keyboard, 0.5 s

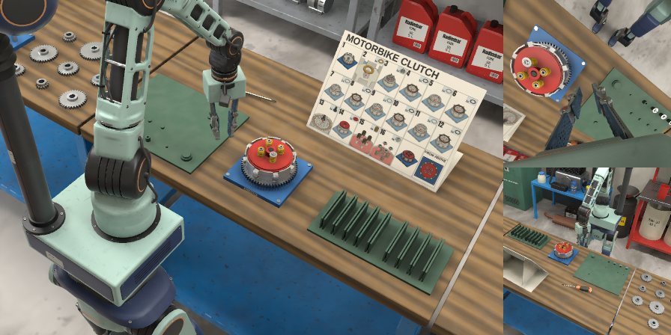R -23 1100 1187, 0 100 -1, -95 0 -30, 26. Base. Camera 2113, 3 72 69, 100 -5 0

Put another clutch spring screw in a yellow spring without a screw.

> a108 f13 w44 q55
